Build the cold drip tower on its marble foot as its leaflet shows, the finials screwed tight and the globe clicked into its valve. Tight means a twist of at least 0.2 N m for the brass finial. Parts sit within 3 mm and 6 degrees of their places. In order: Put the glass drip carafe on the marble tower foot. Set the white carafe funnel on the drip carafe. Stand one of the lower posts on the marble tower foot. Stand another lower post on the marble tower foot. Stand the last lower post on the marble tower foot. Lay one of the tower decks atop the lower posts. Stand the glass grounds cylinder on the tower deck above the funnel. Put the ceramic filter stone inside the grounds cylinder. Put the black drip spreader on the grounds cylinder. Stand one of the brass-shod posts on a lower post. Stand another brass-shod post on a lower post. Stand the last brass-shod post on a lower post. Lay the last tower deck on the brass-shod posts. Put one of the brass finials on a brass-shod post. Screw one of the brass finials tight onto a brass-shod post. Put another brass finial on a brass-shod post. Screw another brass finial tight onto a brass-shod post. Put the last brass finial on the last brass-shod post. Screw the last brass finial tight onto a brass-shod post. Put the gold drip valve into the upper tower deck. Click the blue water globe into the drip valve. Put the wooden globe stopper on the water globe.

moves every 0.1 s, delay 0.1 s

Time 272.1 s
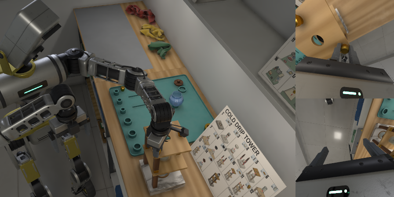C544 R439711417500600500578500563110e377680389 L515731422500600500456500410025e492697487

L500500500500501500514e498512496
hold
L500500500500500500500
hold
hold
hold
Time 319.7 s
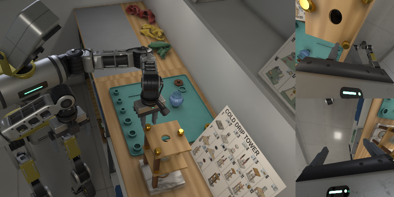C544 R439711417500600500578500563110e377681389 L508721454502600498412501452036e499691522

L531509535495486497534e497508539
L533522537495485496500e494512544
L533527536495484495500
L533528534495484495500
L534528533495485495500
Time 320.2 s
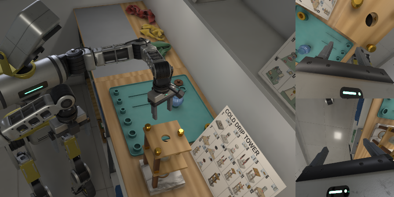C544 R439711417500600500578500563110e377681389 L526731473511599490429501429070e496697543

L536528532495485495500
L538528531496485495500
L539529528497485494500
L540529526497485494500
L542528524497485494500
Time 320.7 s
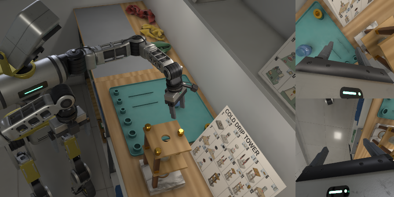C544 R439711417500600500578500563110e377681389 L544745487523597488449501414070e492701554

L544528522497485493500
L545528520497485493500
L546528518498485493500
L546529516499485493500
L544531516499485493500e510507476
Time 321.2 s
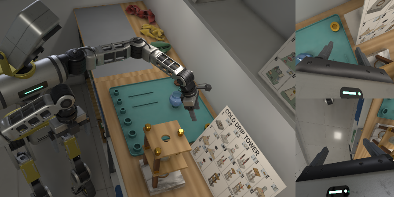C544 R439711417500600500578500563110e377681389 L569761499537593492476501403070e494705549

L540534515499485492500
L535536512499485492500
L523534508500488494500
L512527503500492496500
L504515500500496497500
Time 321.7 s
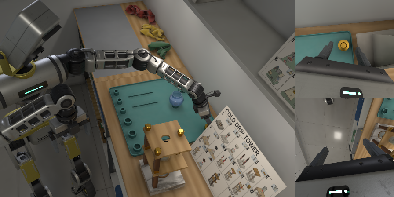C544 R439712417500600500578500563110e377681389 L587780506549587502502501400070e498712535

hold
hold
hold
hold
hold
L500509499499499500500
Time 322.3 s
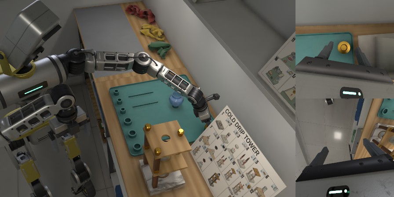C544 R439711417500600500578500563110e377681389 L587781506550587503503501400070e498712535

L501518499498498500500
L501520499
L500515500
L500508500
hold
